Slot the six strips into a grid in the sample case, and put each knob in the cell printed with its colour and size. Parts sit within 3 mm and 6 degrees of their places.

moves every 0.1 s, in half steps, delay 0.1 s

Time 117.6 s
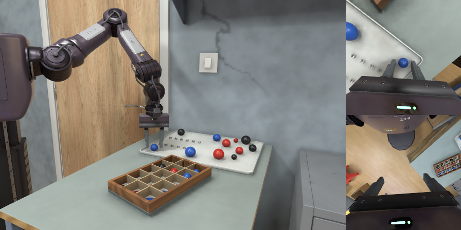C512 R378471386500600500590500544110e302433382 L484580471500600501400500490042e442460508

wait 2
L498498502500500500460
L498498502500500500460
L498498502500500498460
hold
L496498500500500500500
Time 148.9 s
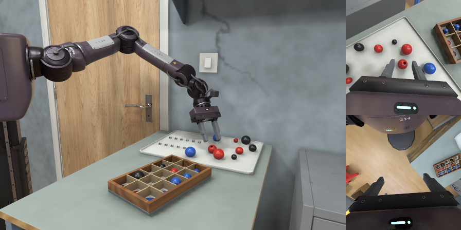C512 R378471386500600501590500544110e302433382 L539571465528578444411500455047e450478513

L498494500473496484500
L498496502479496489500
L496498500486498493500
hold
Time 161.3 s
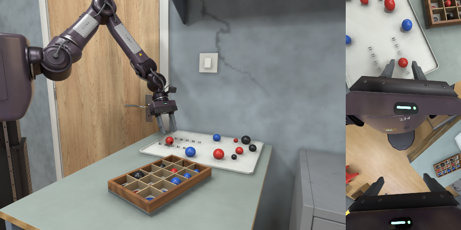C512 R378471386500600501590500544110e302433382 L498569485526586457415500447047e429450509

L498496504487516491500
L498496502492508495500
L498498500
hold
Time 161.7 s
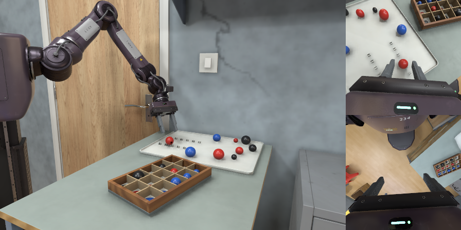C512 R378471386500600500590500544110e302433382 L498569486527582450411500454047e429452511

hold
L496508500
L496518500
L498526502
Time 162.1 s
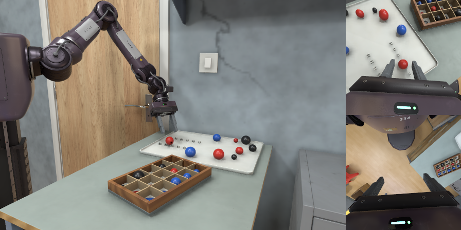C512 R378471386500600501590499544110e302433382 L498570485526583450411500453047e430454512

L498528502
L498524500
L498518500
L496512500
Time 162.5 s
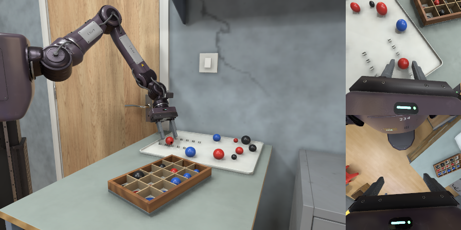C512 R378471386500600500590500544110e302433382 L498576485526583450412500453047e434457513

L496508500
hold
hold
L498498500500500500460
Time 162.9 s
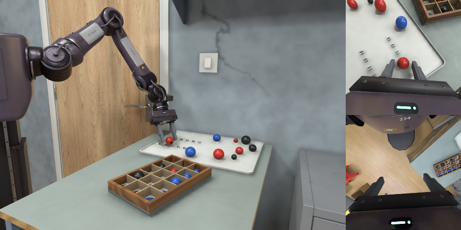C512 R378471386500600500590500544110e302433382 L498578485526583450412500453047e434458513

L498498500500500500460
L498498502500500500460
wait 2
L498498500500500498467
hold
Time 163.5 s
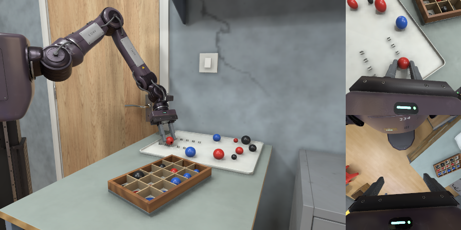C512 R378471386500600500590500544110e302433382 L498578485526583450412500453032e434458513

hold
hold
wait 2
L496484502
L496468502
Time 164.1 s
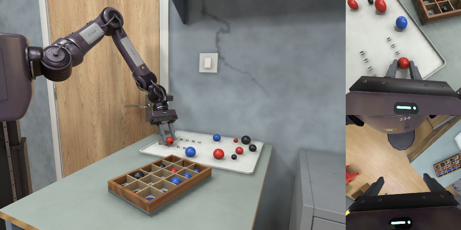C512 R378471386500600500590500544110e302433382 L498576485527582450412501453032e434457513

L496456500
L496452500
L498456500
L498466502
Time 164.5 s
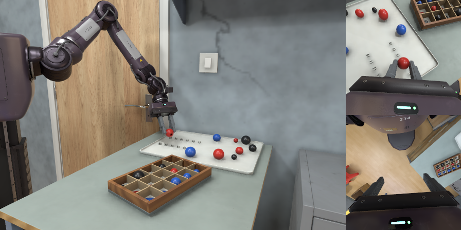C512 R378471386500600500590500544110e302433382 L498567485527583450412501453032e428451511

L498478502
L498486502
L498494498504504504500
L496498496512506507500
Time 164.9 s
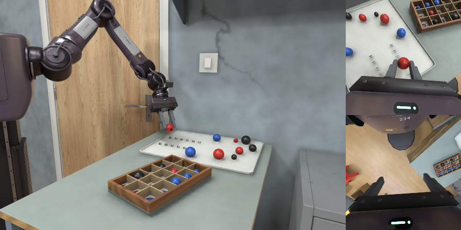C512 R378471387500600500590500544110e303433382 L498564485525583451411500454032e427449509

L495500492517510509500
L493498489523512510500
L493498487527514512500
L491498485531516512500e526480446
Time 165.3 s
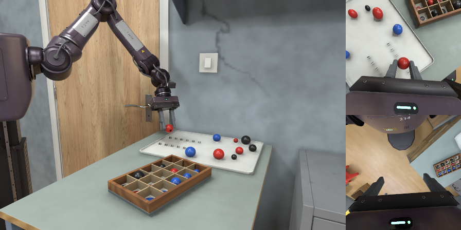C512 R378471386500600500590500544110e302433382 L497564483515592465407500463032e432444499

L491500485533516512500e519486457
L491500487533516512500e521492461
L493498487531516510500e525492456
L493498485534516508500e528494450
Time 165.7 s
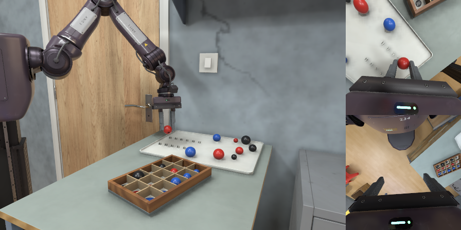C512 R378471386500600500590500544110e302433382 L496565479503599488403500475032e436441489

L491500485534516508500e527498452
L491502483534516508500e529506460
L491500485534516506500e530510468
L493500487534516504500e534514470
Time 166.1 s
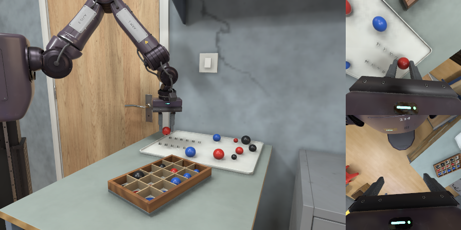C512 R378471386500600500590500544110e302433382 L495565475498598518401500489032e442442480

L491500487534516502500e538520469
L493500485534516502500e540524467
L493498487532514502500e539526465
L493498489528512500500e535526464
